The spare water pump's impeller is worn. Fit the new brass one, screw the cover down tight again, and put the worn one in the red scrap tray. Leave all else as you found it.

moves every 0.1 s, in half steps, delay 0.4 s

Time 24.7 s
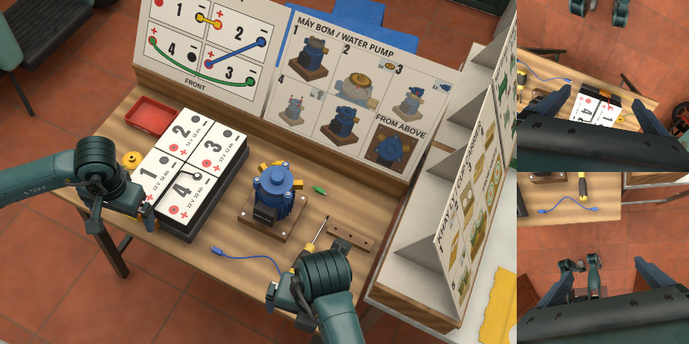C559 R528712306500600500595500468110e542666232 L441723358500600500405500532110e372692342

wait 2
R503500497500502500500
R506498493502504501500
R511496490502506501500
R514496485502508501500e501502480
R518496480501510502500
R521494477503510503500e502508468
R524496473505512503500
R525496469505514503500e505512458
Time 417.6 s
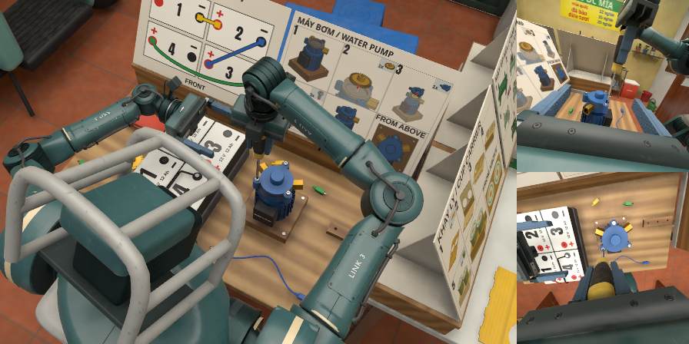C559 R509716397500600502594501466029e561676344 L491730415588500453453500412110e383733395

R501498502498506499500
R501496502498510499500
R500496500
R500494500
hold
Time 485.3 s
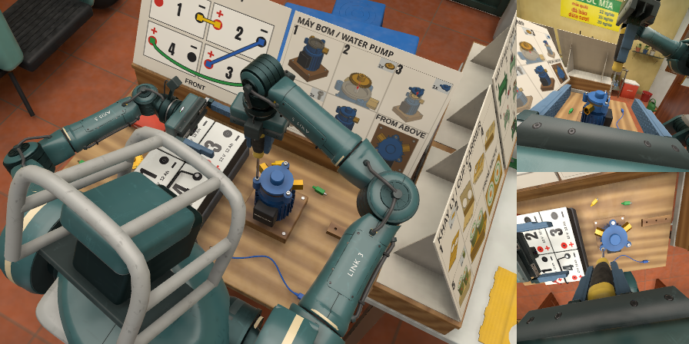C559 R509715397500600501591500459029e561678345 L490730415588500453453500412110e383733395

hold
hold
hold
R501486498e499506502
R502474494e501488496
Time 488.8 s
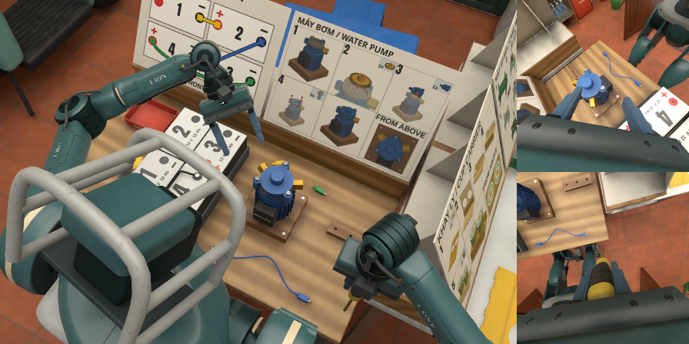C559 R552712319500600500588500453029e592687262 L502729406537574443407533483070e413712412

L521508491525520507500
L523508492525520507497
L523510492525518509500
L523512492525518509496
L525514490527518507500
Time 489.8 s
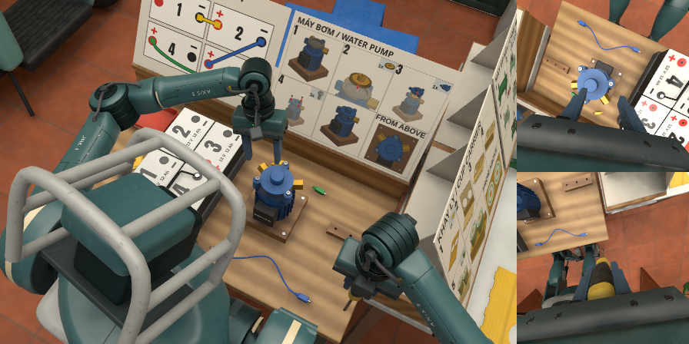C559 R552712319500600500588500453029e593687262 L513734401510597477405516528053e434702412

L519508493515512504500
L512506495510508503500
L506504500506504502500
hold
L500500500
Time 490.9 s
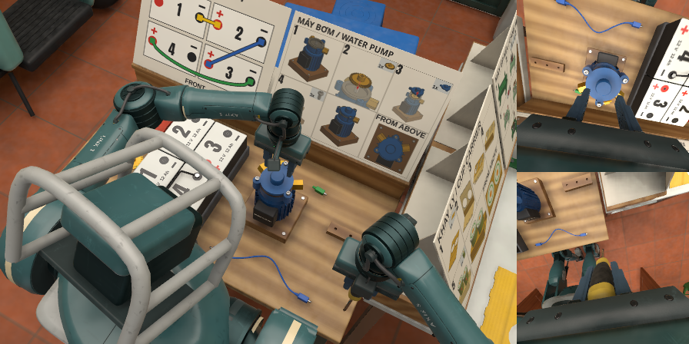C559 R552712319500600500588500453029e593687262 L521738398500600500412500547046e448697408

L499528498
L500530500
L500528500
L500524500
L498520499
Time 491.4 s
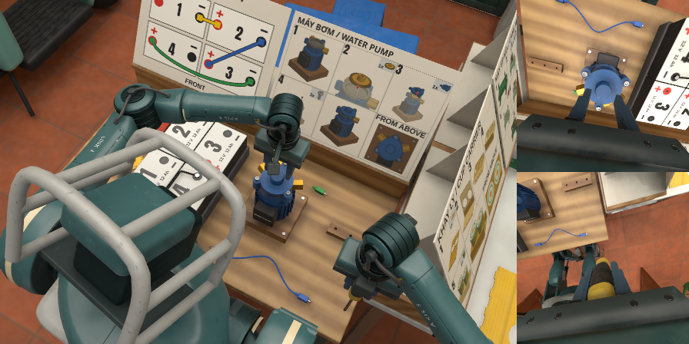C559 R552712319500600500588500453029e593687262 L521743398500600500411500547042e447699408

L500514500498500499503
hold
hold
L501500498500500500495
hold
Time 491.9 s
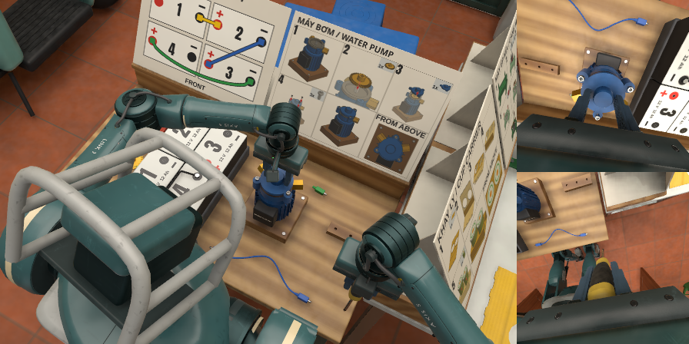C559 R552712319500600500588500453029e593687262 L521749398500600500412500547042e447702408

hold
hold
hold
L500500500500500500494
hold
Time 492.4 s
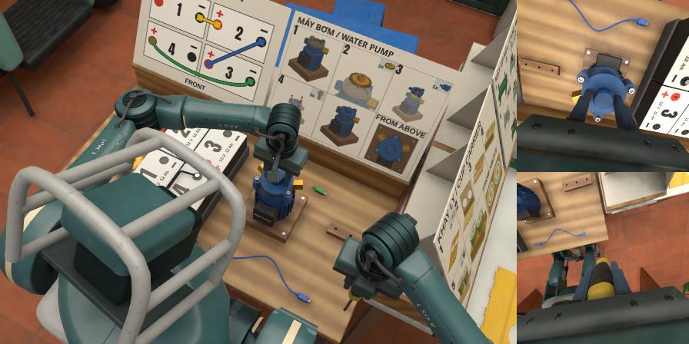C559 R552712319500600500588500453029e592687262 L521749398500600499411501546040e447702408

L500500500
hold
L500500500500500500466
hold
hold
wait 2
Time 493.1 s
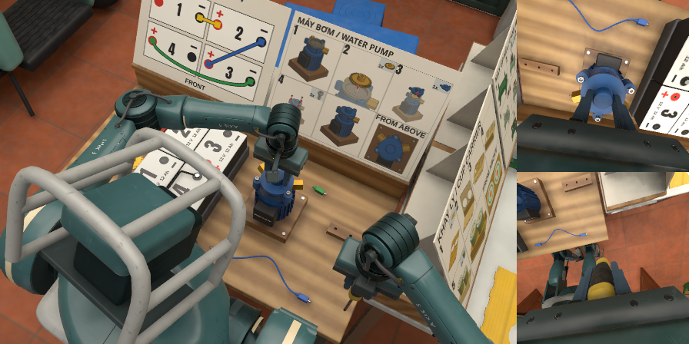C559 R552712319500600500588500453029e593687262 L521749398500600499411500547034e447702408

hold
L500498500
L500494500
L498490499
L500488500
L500488500
L500490500
L500488500
L500486500
hold
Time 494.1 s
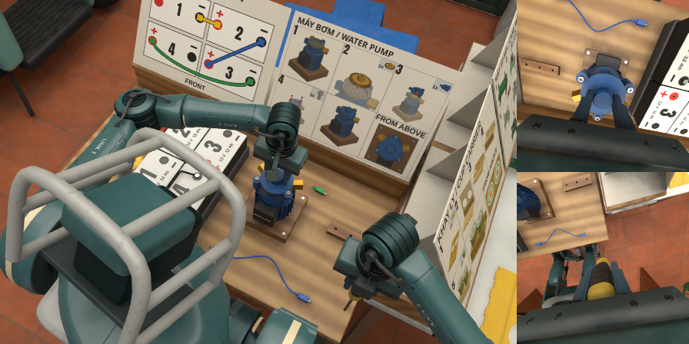C559 R552712319500600500588500453029e592687262 L521748398500600499411501546034e447702408

hold
L498498499
hold
hold
hold
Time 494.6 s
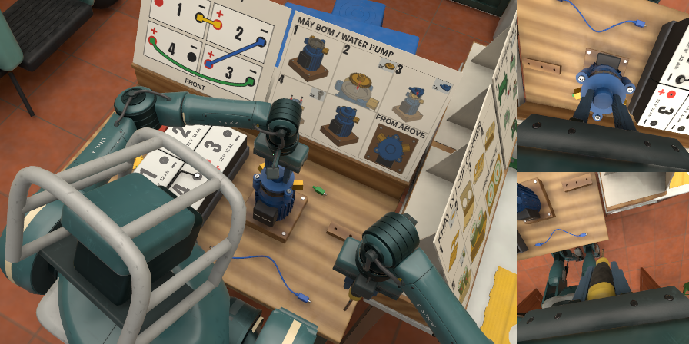C559 R552712319500600500588500453029e593687262 L521746398500600499411500547034e447701408

L500488500
L500476500
L501464498
L503460497
L509466490
L516476479
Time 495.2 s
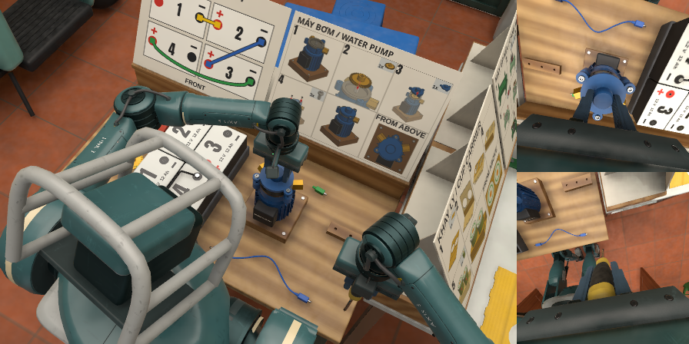C559 R552712319500600500588500453029e593687262 L521744398500600499411500546034e447700408

L524484463
L534486449
L540490444
L542494445
L539500446
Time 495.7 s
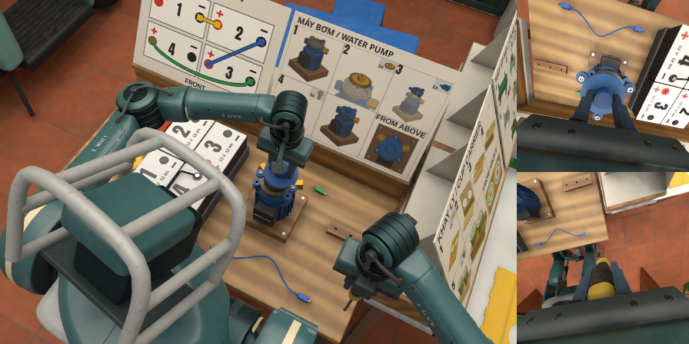C559 R552712319500600500588500453029e593687262 L523737395500600499411500546034e449696407

L537504448
L539510448
L539518448
L536526452
L529528460
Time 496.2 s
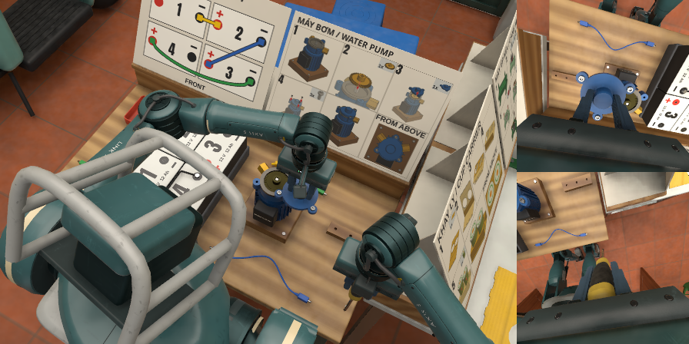C559 R552712319500600500588500453029e593687262 L534736379500600499411500546034e463695399

L520530472
L510532484
L503534495
L500536500
L500540500
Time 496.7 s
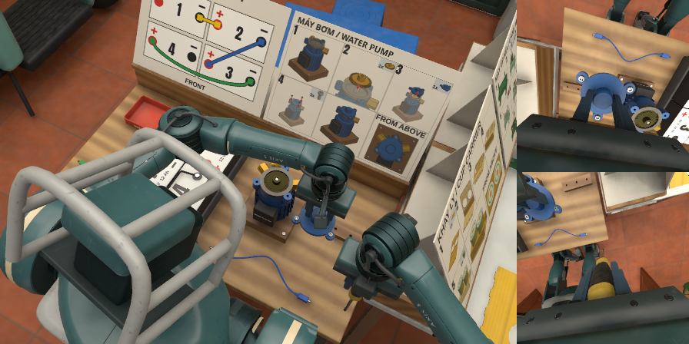C559 R552712319500600500588500453029e593687262 L543742368500600499411500547034e471696392

L498544499
L498548499
L500550500
L500556500
L500558500
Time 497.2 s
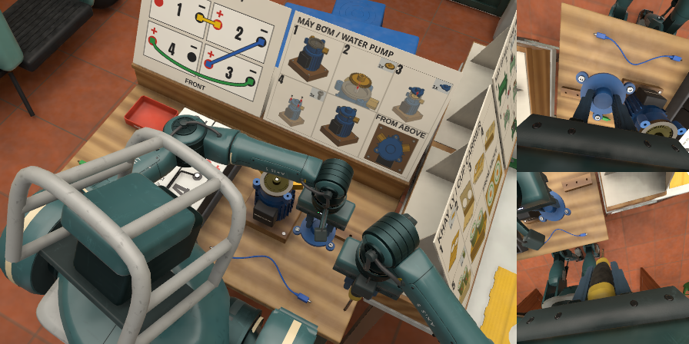C559 R552712319500600500588500453029e592687262 L543754367500600499411500547034e472703390

L498560499
L498562499
L500560500
L502554501
L501542498
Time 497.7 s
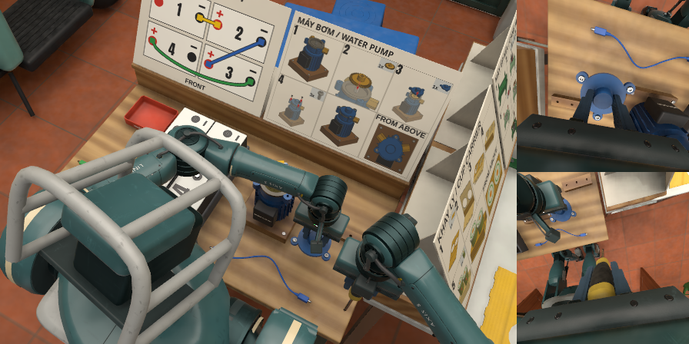C559 R552712319500600500588500453029e593687262 L543768367500600499411500546034e472709390

L501528498
L500512500
L500502500
hold
hold
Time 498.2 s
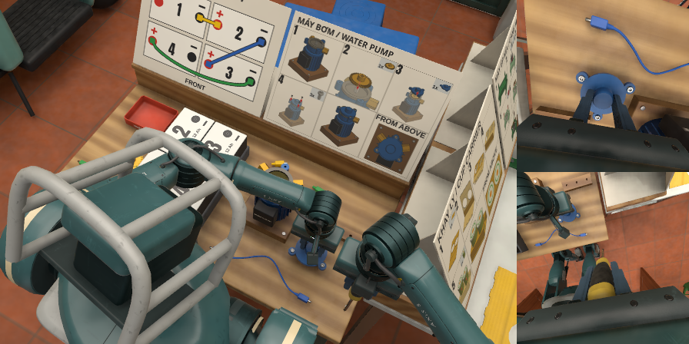C559 R552712319500600500588500453029e592687262 L543783367500600499411500547034e472716387

L500498500
L500502500
L500504500
L500504500
L500504500
L500506500
L500506500
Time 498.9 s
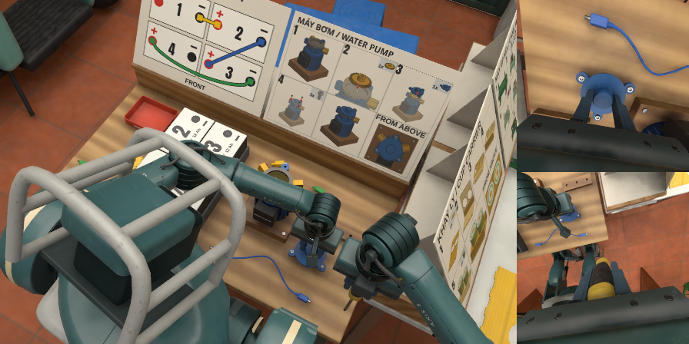C559 R552712319500600500588500453029e592687262 L544785367500600499411500546034e472717386

L500504500
L500504500
L500504500
L500504500
L500504500
